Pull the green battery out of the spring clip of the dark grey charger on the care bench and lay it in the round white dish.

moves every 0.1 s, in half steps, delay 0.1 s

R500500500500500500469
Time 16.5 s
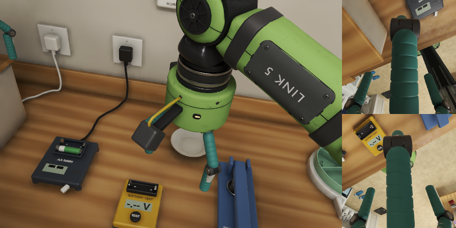C540 R515584324500600500599500487102e558547273 L425574358500600500599500487102e361530334

R488500508500496500500 L496500500
R468502521500490500500 L490500498
R442506541500486500500 L480500497
R415512557500482500500e459498591 L469500496
R400520569500480500500e448492601 L457502495
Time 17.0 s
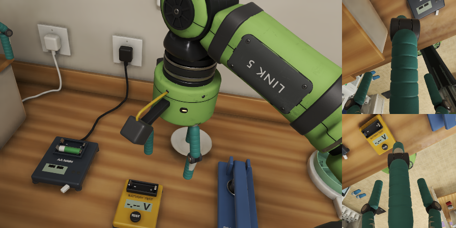C540 R509584328500600500600500492071e556548278 L424574357500600500599500487102e359530334

R393526573500478500500e435496605 L450502494
R395530572500478500500 L446500492
R394534570502478499500 L445498490
R397540571503480501500 L448498491
R396546569503478501500 L451500492
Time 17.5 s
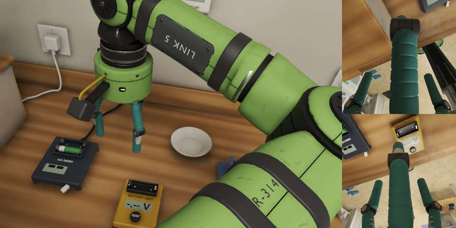C540 R487590343500600499600500508071e543548300 L413574356500600500599500487102e350531331

R400552567501478502500 L459500494
R401556566501478502500 L470500495
R406564566500480500500 L482500496
R409572564502480499500 L492500497
R419574557503478501500
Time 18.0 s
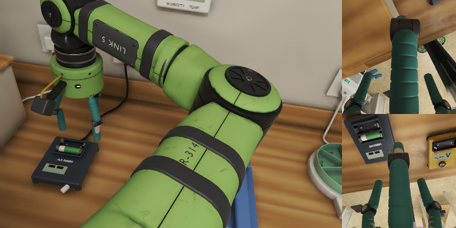C540 R466602357500600499597500523071e523552315 L406574355500600500599500487102e343532328

R432574546503478501500
R452564534503480501500
R469552523503484501500
R484534513501490502500
R494518505501494502500
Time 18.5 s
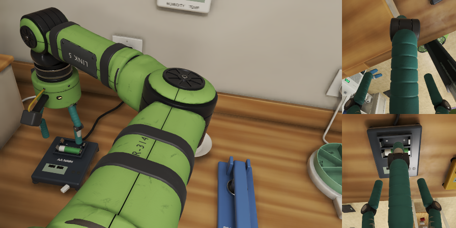C540 R454615365501600500593500537071e508558321 L406574355500600500599500487102e343532327

hold
hold
hold
R499520498500500500461
R499540498
R498554496
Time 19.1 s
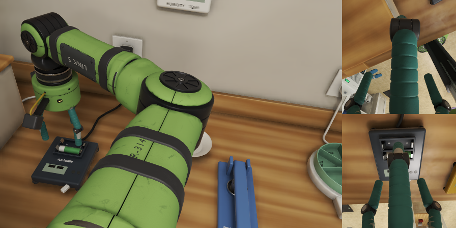C540 R453617366500600500592500538070e507560321 L406574355500600500599500487102e343532327

R497554499
R497546499
R500536500
R500522500
R500514500
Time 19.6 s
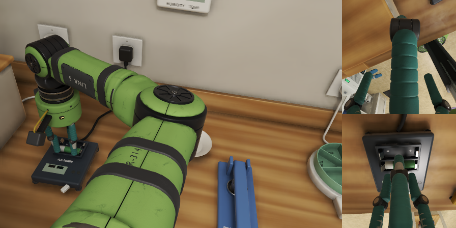C540 R453627365500600500592500538032e506565320 L406574355500600500599500487102e343532327

hold
hold
hold
R500502500500500500490
R500502500500500500490
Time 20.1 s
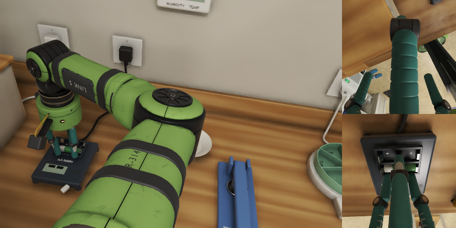C540 R453629365500600500592500538032e505565320 L406574355500600500599500487102e343532327

R500502500500500500471
hold
hold
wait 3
R500494500
R502486499
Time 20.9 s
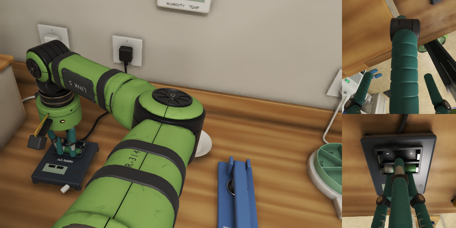C540 R453629365500600500592500538020e505565320 L406574355500600500599500487102e343532327

R500468500
R500450500
R500444500
R500448500
R500464500
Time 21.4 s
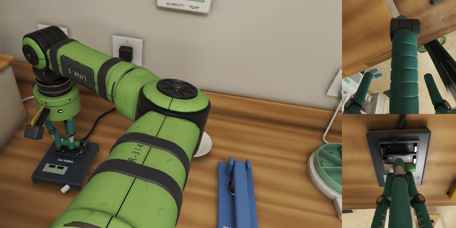C540 R453621365500600500592500538020e506562320 L406574355500600500599500487102e343532327

hold
hold
R500500500
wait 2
R523494506500506500500
R553490511500514500500
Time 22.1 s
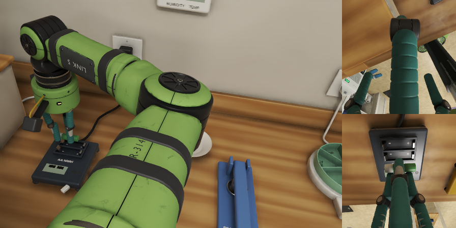C540 R453618365500600500592500538020e507560321 L406574355500600500599500487102e343532327

R591484521500520500500
R617486526500522500500
R632488529500524500500
R637492531500524500500
R639496530500524500500
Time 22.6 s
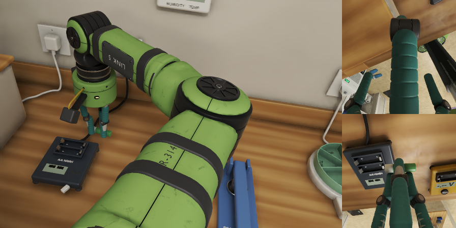C540 R474615370500600500597500524020e517558317 L406574355500600500599500487102e343532327

R639500530500524500500
R639506530500524500500
R639510530501524497500
R638518528501524497500
R634524528501524497500
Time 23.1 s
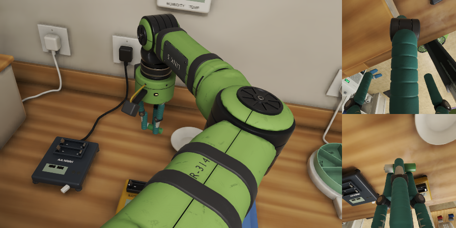C540 R503616377500600500600500507020e528557312 L406574355500600500599500487102e343532327

R620532524502524499500
R600536521502524499500
R571538515502520499500
R544534511499516498500
R519524506
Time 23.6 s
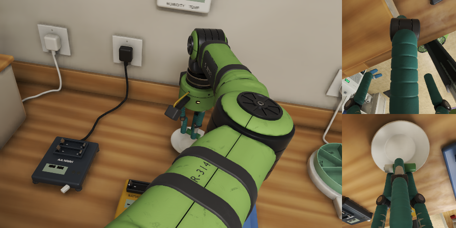C540 R526623381499600500599501490020e528558311 L406574355500600500599500487102e343532327

hold
R500504500502502499500
R500500500
hold
hold
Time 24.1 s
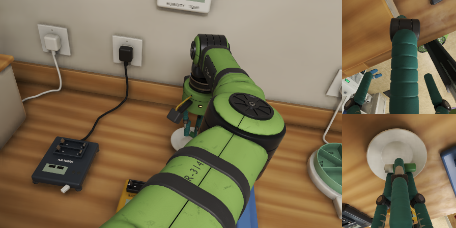C540 R527625381500600500599500487020e526560312 L406574355500600500599500487102e343532327

R496518502
R495534503
R495544503
R498540501
R499526503
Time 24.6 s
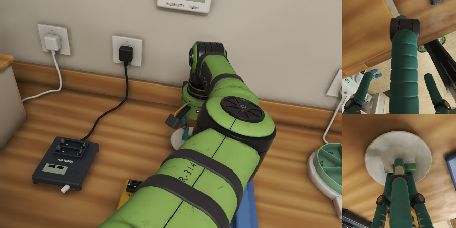C540 R526630382500600500599500487020e524562313 L406574355500600500599500487102e343532327

R500516500500500500514
R500506500500500500513
hold
hold
hold
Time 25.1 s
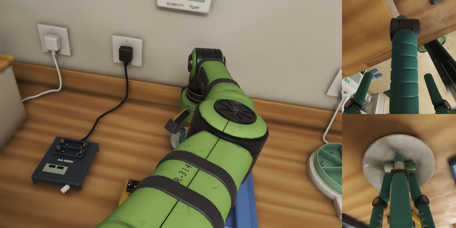C540 R526633382500600500599500487034e523563313 L406574355500600500599500487102e343532327

hold
R500474500
R500442500500500500540
R500404500500500500540
R500384500500500500540
R500390500500500500540
R500410500500500500525
